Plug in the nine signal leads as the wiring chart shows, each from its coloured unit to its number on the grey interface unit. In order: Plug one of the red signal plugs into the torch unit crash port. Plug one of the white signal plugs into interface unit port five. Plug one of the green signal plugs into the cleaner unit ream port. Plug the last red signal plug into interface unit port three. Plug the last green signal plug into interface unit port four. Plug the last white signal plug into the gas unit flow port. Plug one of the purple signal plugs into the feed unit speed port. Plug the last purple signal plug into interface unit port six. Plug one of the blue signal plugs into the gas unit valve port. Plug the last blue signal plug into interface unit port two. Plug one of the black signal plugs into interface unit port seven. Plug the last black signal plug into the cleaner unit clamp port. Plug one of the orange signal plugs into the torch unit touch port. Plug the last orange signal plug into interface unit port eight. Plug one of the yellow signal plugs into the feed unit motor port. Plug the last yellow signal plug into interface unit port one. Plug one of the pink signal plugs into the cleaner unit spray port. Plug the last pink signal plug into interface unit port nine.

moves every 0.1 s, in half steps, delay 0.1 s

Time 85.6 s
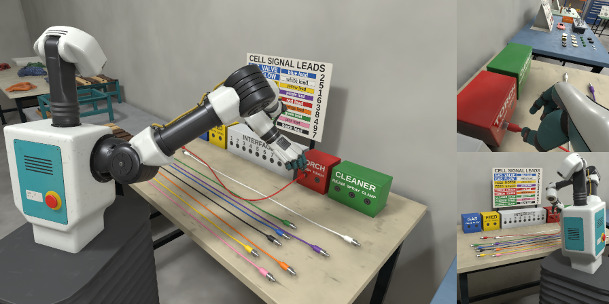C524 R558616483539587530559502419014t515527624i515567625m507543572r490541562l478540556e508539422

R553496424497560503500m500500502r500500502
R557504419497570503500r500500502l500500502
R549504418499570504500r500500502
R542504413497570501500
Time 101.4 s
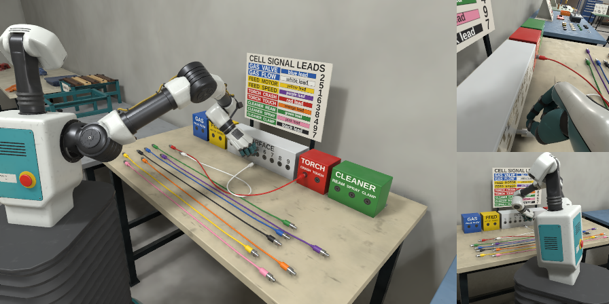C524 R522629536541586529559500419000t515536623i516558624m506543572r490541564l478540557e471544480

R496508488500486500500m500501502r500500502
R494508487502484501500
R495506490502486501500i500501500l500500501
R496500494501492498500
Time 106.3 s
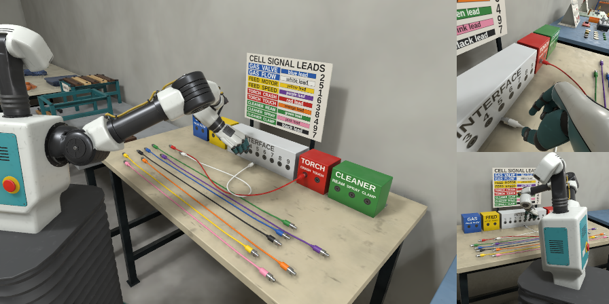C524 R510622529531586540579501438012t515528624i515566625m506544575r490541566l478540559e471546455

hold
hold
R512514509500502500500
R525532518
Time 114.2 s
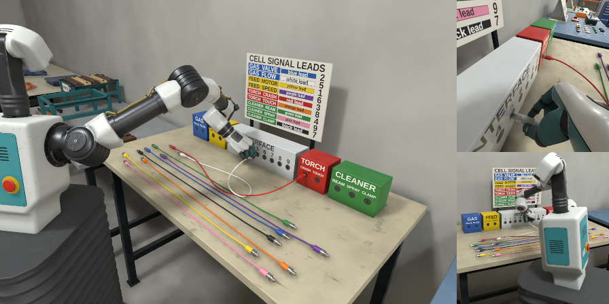C524 R520631535536587535569500428003t515535624i516559625m506545562r490543556l478542551e465546474

hold
R503494503
R504494506
hold
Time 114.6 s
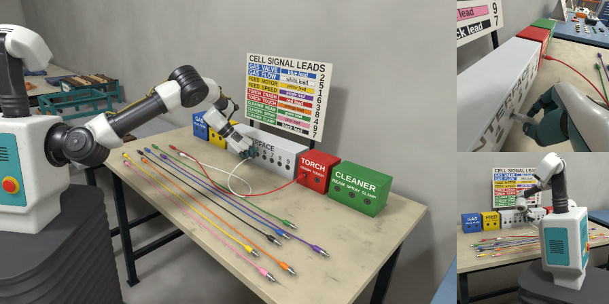C524 R520631534536587534569500428002t515535624i517559626m506545562r490543556l478542551e465546474

hold
hold
hold
R493496495
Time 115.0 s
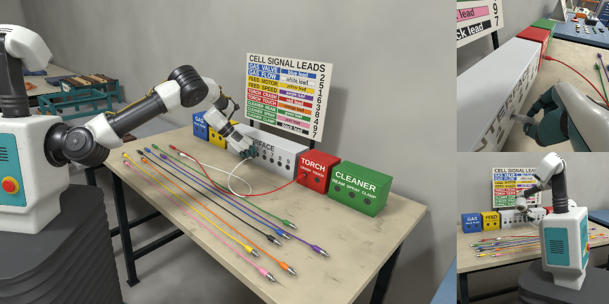C524 R520631535536587534569500428002t515535624i517559626m506545562r490543556l478542551e465546474

R485496488t506521492
R485496488
Rt504515495i501484494
R495494496t503509497i500489496
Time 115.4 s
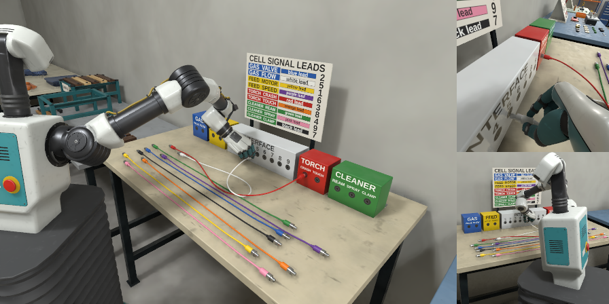C524 R518631534536587535570500428002t517535624i518559626m506545562r490543556l478542551e466545472

hold
Ri500489496
Rt501511497i501490497
hold
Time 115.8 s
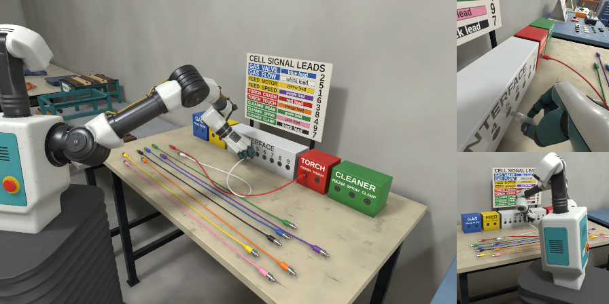C524 R518631533536587535570500428003t519534625i516558626m506545562r490543556l478542551e466545472

hold
R499494496500492500500t499510497i501489496
R500492494500484500500
R501492496502486501500
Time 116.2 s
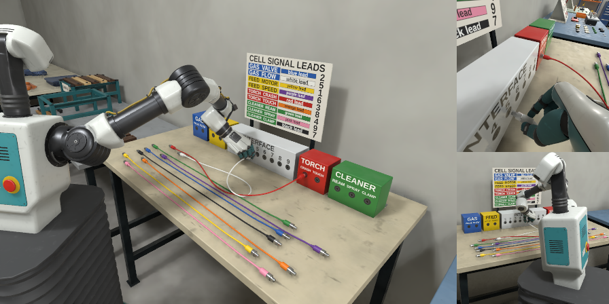C524 R518630533535587536572500431003t518535625i516559626m506545562r490543556l478542551e467546468

R501494498
R500494500
R500496500
R501496503
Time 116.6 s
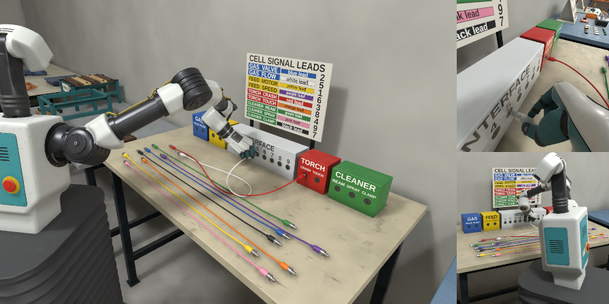C524 R519630533533586538575501434003t518534625i516559626m506545562r490543556l478542551e468546467

R502496501
R502496501
R502496501
hold
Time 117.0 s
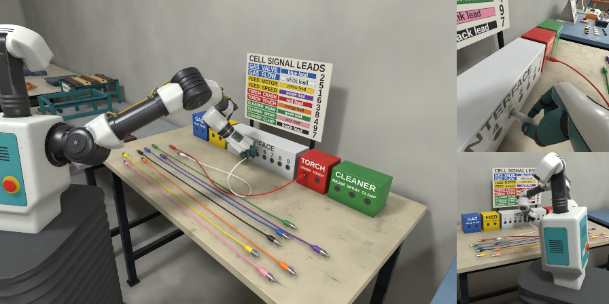C524 R520630534533586538575501434003t518534625i516559626m506545562r490543556l478542551e468546468

R498496499
hold
hold
Rt499510497
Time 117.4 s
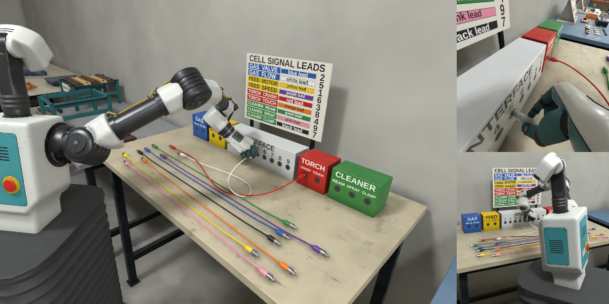C524 R520630534533586538575501434003t518534625i516559626m506545562r490543556l478542551e468546468

hold
R498496499
R499496502
hold
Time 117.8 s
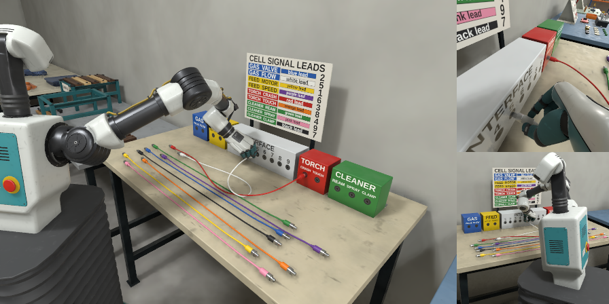C524 R520630534533586538575501434003t517534625i516559626m506545562r490543556l478542551e468546469

R500494500i502488496
Rt501512496i503486495
Rt501514495i503484494
Rt502516495i503482493
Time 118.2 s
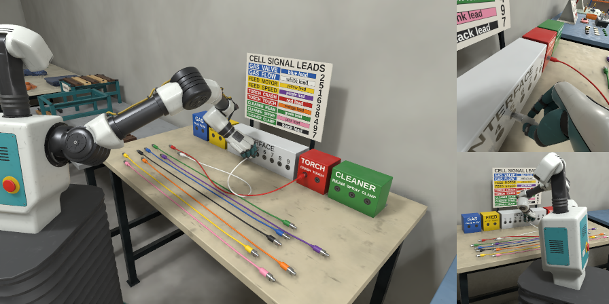C524 R520630534533587538575501434003t516535624i516559626m506545562r490543556l478542551e467546469

Rt502518494i503480492
Rt503524490i505474488m500500501
R497496503500508500500t505537481i508463478l501499501
R495498507500512500500t506542476i510459473
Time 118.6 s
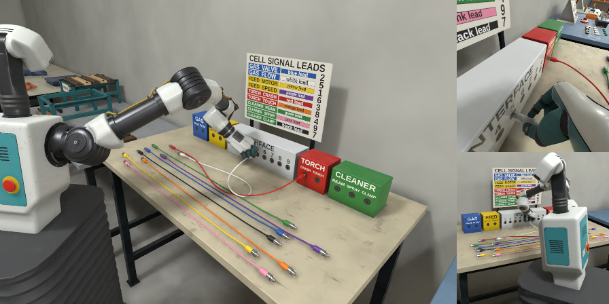C524 R520630534533587538575501434002t516535624i516558625m506545563r490543556l478542551e467546470

R500500506
R506500502501498498500i510458472
R511500500501494498500m500500499l500501500
R510500502t507539478
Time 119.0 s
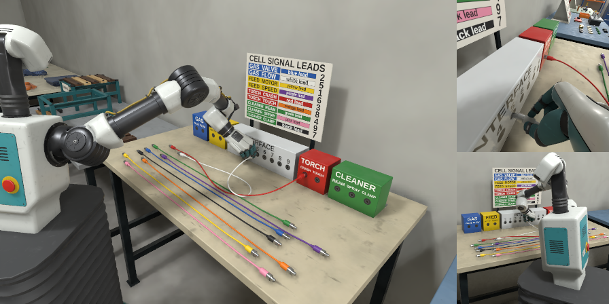C524 R520630535535586536572500431000t514538623i516559625m506545563r490543556l478541551e466546472

R506500506500504500500
R498498512500512500500
R496496516500516500500t511537479i511455471
R496494516500514500500
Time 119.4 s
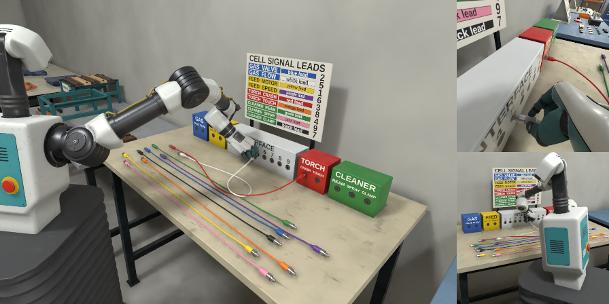C524 R521631535536587534569500427000t511540623i515561626m507545562r490543556l478542551e464546476

R504494512503504499500t512534480i511454470
R507494509503494499500
R508494507t513532481i512452469
hold
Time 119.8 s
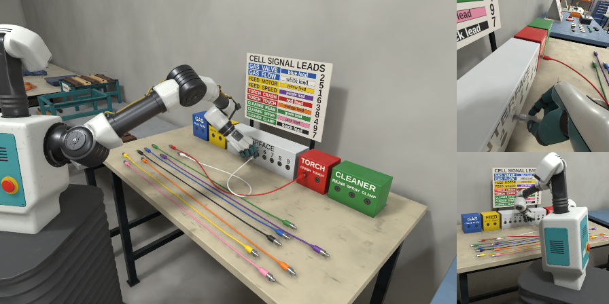C524 R521630535537587533567500426000t511542622i515563626m507545562r490543556l478542551e464546476

hold
hold
hold
R507496509503494499500
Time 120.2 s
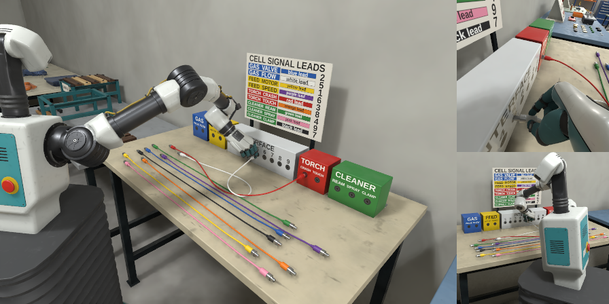C524 R521630535537587534567500426000t511542622i515563626m507545562r490543556l478542551e464546476

R510496508503490499500
R507496511501494498500t515531482
R501496515500504500500
R498500518500510500500
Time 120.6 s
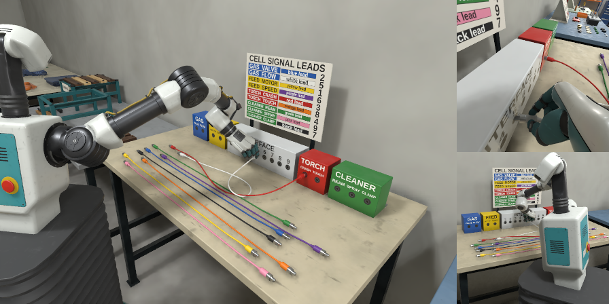C524 R522630535536587534569500428000t512542622i515563626m507545562r490543556l478542551e464546476

R498500516503510499500
R505502510503502499500
R509502503501492498500
R511500500501488498500
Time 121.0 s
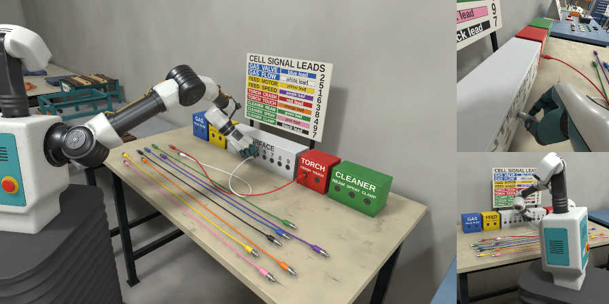C524 R521631537537587533566500425000t516542622i515563626m507545562r490543556l478542551e464547478

R511500498500488500500
R508500501502496501500
R504498506503504499500
R504498508501506498500
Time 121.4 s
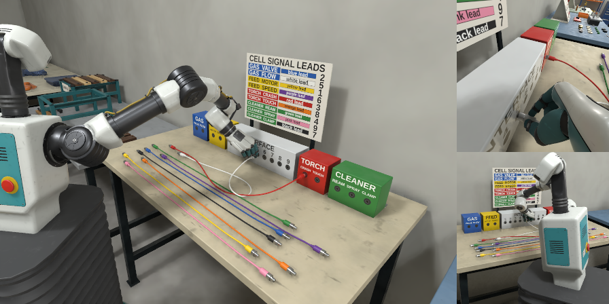C524 R522631537535587535570501428000t517541623i515562625m507545562r490543556l478542551e465547476

hold
Rt508532482
hold
hold
hold
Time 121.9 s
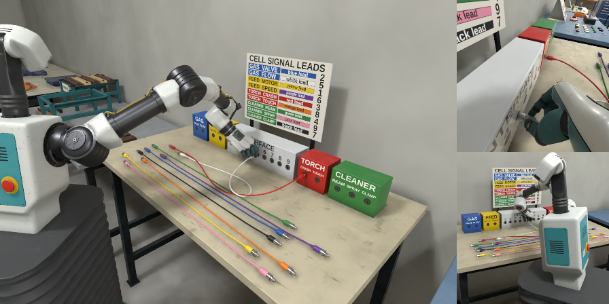C524 R522631537536587534568500427000t516541622i515562625m507545562r490543556l478542551e464547477

R502498501t505517493i505473489
R501498498500500500500t501500500i500499500
R501498498t500498500i500503500
Rt500497500i500505500
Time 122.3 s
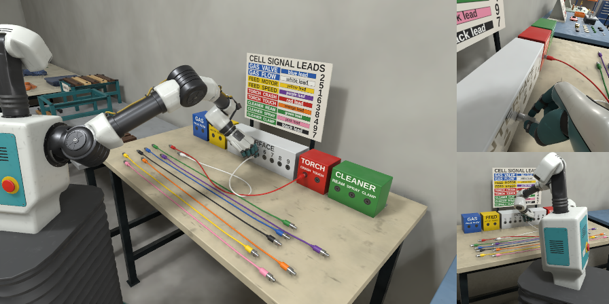C524 R522630537536587534568501427001t516538623i515563626m507545562r490543556l478542551e464546477

R498502493t500492500i500506500m500500502r500499502l500499501
R496502488t500490501i500505500m500499507r500498506l501498505
R496500488t499489501i500501500m500499506r500499504l500499503
Rt499495501i500498500m500500506r500497504l501498505
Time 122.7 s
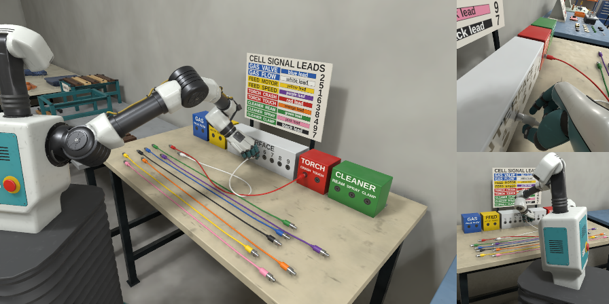C524 R522632536536587534568500427013t516529624i515569626m507544568r490542561l478540555e465547476

Rt500499501m500501504r500498504l501499504
Rt500501500r500499505l501499504
Rm500500502
Rt500506500i500494500m500499503l500500501
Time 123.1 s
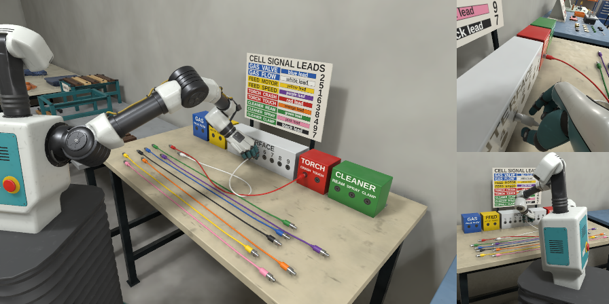C524 R522632535536587534568500427014t515527624i515566626m507545571r490540565l479539559e465547476

Rt500505500
Ri500493500
Rt500505500i501493500
Rt499500500i501493500
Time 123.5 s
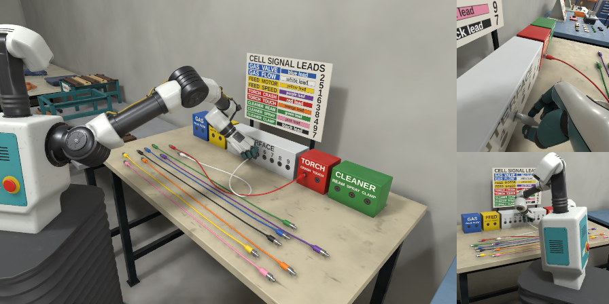C524 R522632535536587534568500427005t515532625i515560626m507544574r490540566l479539559e465547476

Rt501508497i502490496
Rt503525489i505474487m500500497r500500497l500500498
Rt505540479i508462476l501500497
Rt506543476i509460473m500500497r500500497
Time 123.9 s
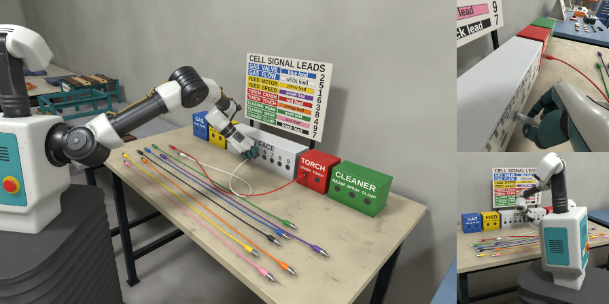C524 R522632535536587534568500427003t516533624i516557625m507544572r490540564l478539558e465547476

Ri509460474m500500497r500500497l501501497
Rm500500497
Rt505541477m500500497r500500497l500500498
Ri509459473m500500497r500501497l500500498
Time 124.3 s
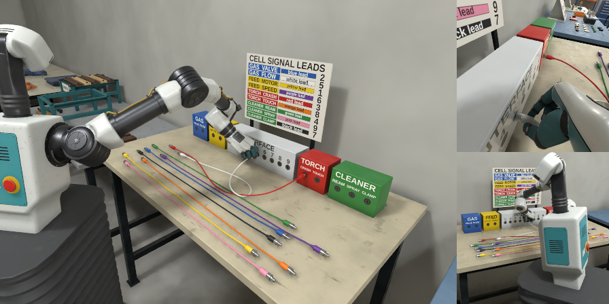C524 R522632536536587534568500427002t516535623i516558625m507544568r490540561l479540555e465547476

hold
Rt506540478m500500497r500501497l500501498
R495492502501506498500
R493490508501514498500m500500497r500501498l500501498
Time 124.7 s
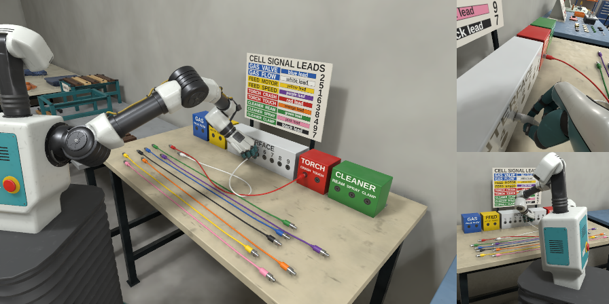C524 R522631536537587533567500426002t515535623i516558625m507544565r490541557l478541552e464547476

R495492509
R501494503
R507496498502498501500t506537479i510456472m500501499r500501499l500501499
R511498500
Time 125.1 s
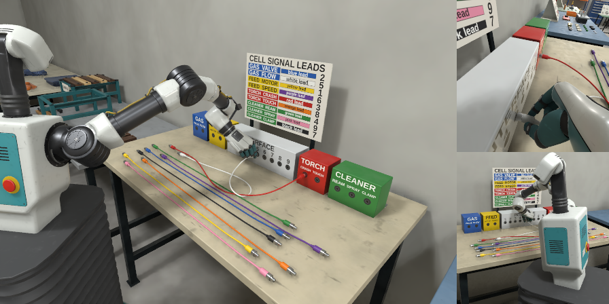C524 R522631536539587532563500423000t514537623i516560626m507544563r490542556l478541551e463547479

R508498503503504499500
R503498510501512498500
R500498511501512498500
hold
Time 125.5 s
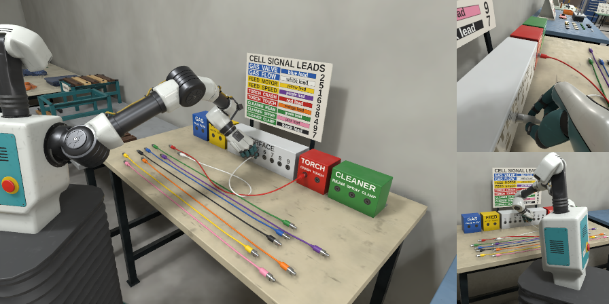C524 R522631537541587529559500419000t512538622i515561626m507545563r490542556l478542551e462548482

Rt510535481i511455471
hold
hold
hold
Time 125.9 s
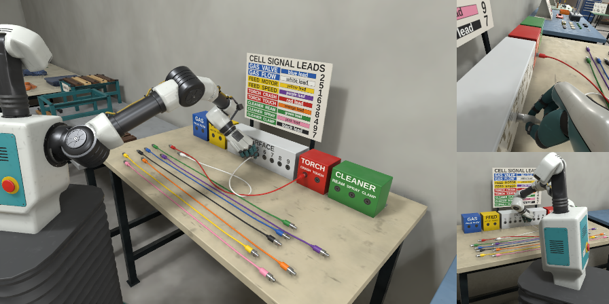C524 R522632537541586529558500419000t513538622i515561626m507545563r490542556l478542551e462548483

R499494508500506500500
R498494510500512500500
R500496506501506498500
R504498501503496499500
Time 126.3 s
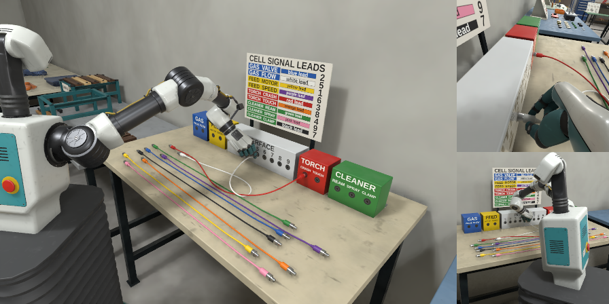C524 R522631537542587527554500416000t513538622i515561626m507545563r490542556l478542551e460549485

hold
R506496500
Rt510534481
R503496503
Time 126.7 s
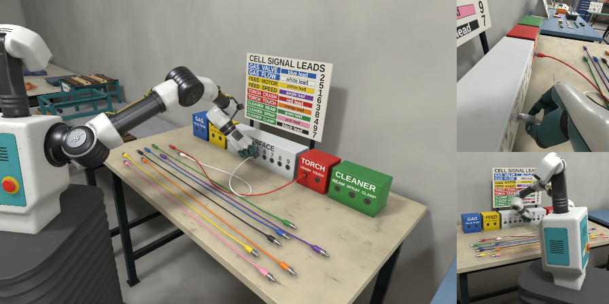C524 R522631537541587528556500417000t513538622i515561626m507545563r490542556l478542551e461548484

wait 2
R500496500t506520492i505472488
R496496499t500502499i500497499
R496496499t500498500i500502500
R497496497500496500500t500497500i499504500
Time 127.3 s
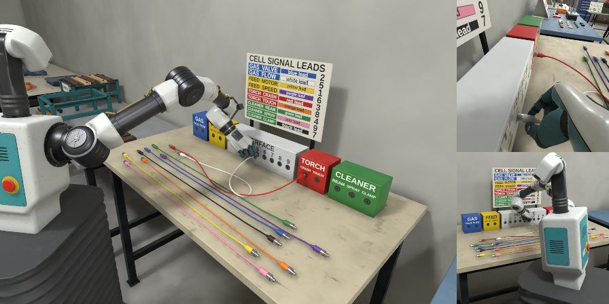C524 R522631537542586529556501417002t513537623i515562626m507545563r490542556l478542551e461548483

R497496490500482500500t501493500i500505499m500500502r500499502l500499501
R497496484500470500500t502491501m500499505r500499504l500499503
R497496486501476498500t502494501i500501499m500497506r500497505l501498506
R496496492501488498500i500499500m499499506r500499506l501499504
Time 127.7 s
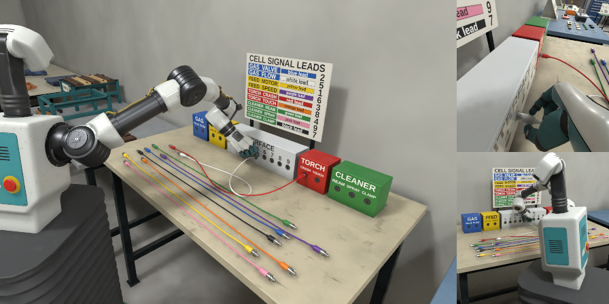C524 R522632536537586534567501425012t514530623i515567625m507544566r490541558l478541552e465547476

R496496499
Rt500500501m499501504r500501503l500500502
Rm500501503r500500502
Rm500500502r500500502
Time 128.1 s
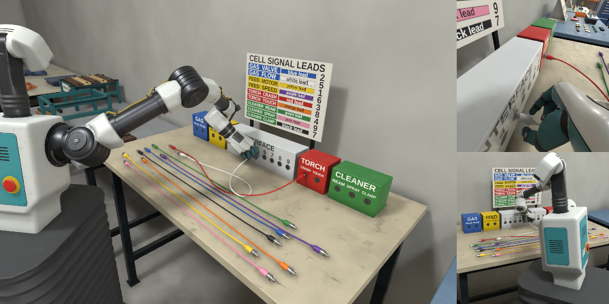C524 R521632536537586535569500427012t515528624i515567625m506543571r490541564l478540557e465546475

Rm500500502r500500502l500500502
R498496495
hold
Rl501499501
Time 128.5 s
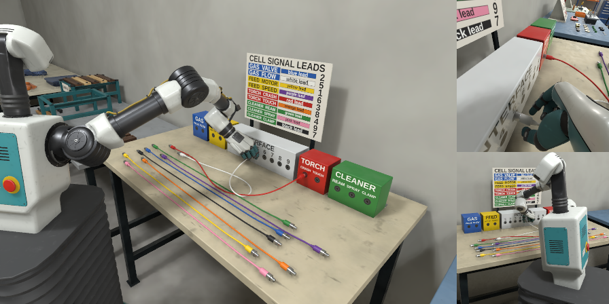C524 R521632535537586535568500427012t515528624i515566625m506543574r490541566l478540559e465547475

hold
hold
R496496499
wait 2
R495492496
R492476493
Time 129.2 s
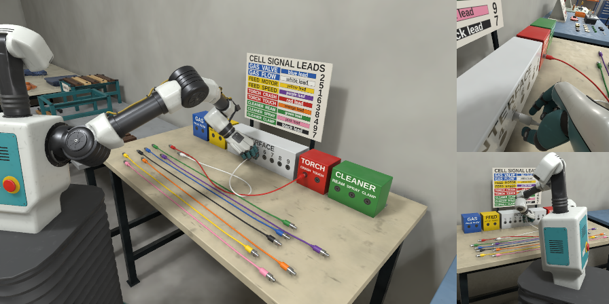C524 R521631535537586535568500427012t515528624i515566625m506543574r490541566l479539560e465546475

R487458489
R482444481
R472442471500502500500
R468452459499512502500
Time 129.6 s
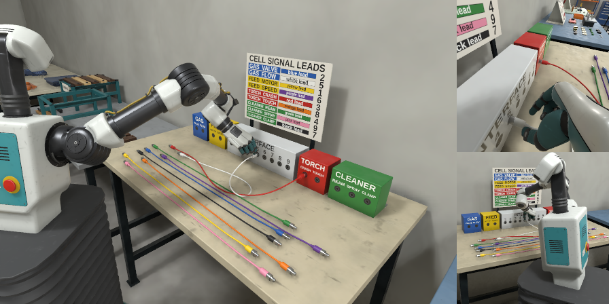C524 R518622532537586535568500427012t515528624i515566625m506543574r490541566l479539560e466543467

R467468450501526504500
R477488451500544506500
R486504457502558507500
R488510462501564504500
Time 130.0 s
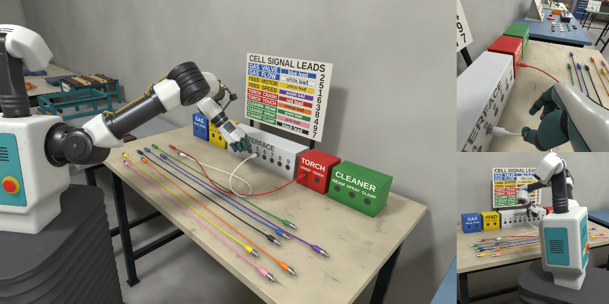C524 R513619522542587525546503411012t515528624i515566625m506543574r490541566l479539560e466542465

R483510466501566504500
R474506471499566502500
R468502476498568499500
R461500484496568499500
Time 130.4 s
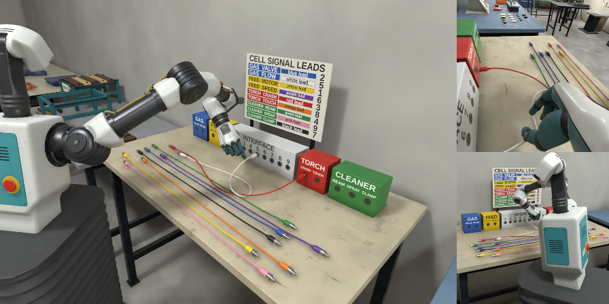C524 R509621515548588503500503400012t515528624i515566625m506543574r490541566l479539560e464544474

R457498491496564499500
R455498496495558496500
R460498500495548496500
R474498501498528499500
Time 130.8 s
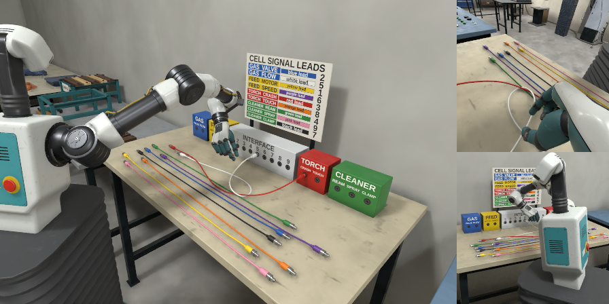C524 R501622514546586480460501408012t515528624i515566625m506543574r490541566l479539560e461548484

R490496498500512500500
hold
hold
hold
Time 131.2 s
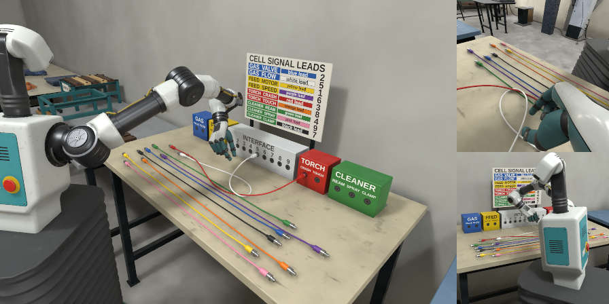C524 R500622514545586478455500411012t515528624i515566625m506543574r490541566l479539560e461548484

hold
hold
R498498499
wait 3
B500498496
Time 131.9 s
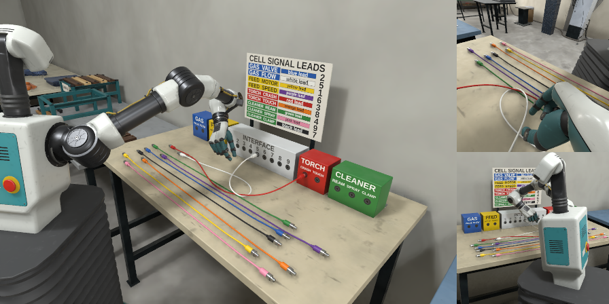C524 R500622514545587478455500411012t515528624i515566625m506543574r490541566l479539560e461548485

B499493484
B498486466
B497480450
B496475439
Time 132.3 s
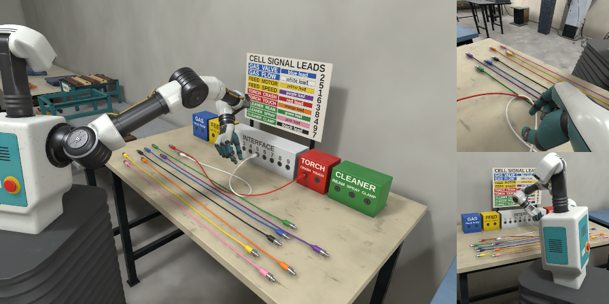C524 R511622500543586474448500415012t515528624i515566625m506543574r490541566l479539560e470549473

B496471432
B496471432
B496475438
B496479448
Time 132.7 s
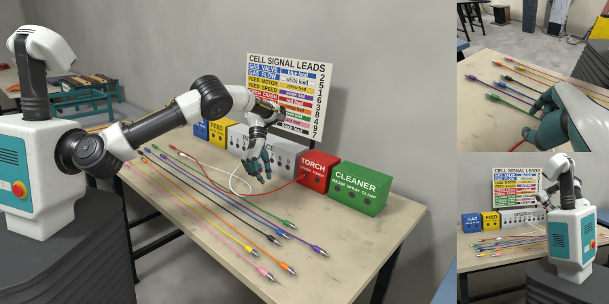C524 R532622464537587466432500426012t515528624i515566625m506543574r490541566l479539560e486548446

B498485462
B499492481
hold
hold
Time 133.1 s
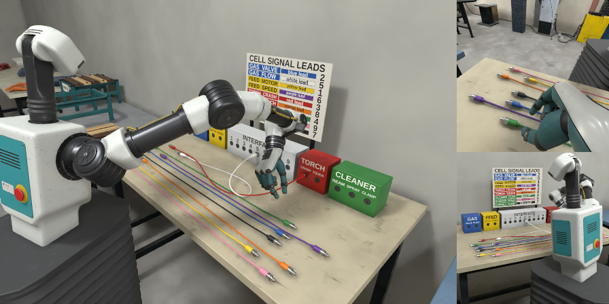C524 R537622450535587464427500432012t515528624i515566625m506543574r490541566l479539560e490548436

hold
hold
hold
hold
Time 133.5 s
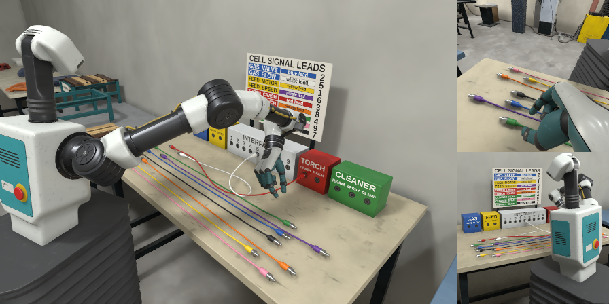C524 R537622450535587464427500431012t515528624i515566625m506543574r490541566l479539560e490548436

hold
hold
R504514482
R513534464
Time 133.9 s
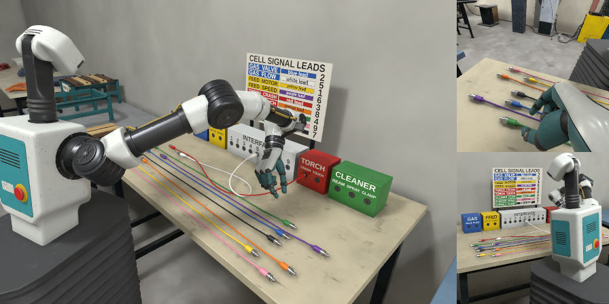C524 R537623450535586464427500431012t515528624i515566625m506543574r490541566l479539560e490549435

R520552452
R520552452500498500500
R512548466
R503542480
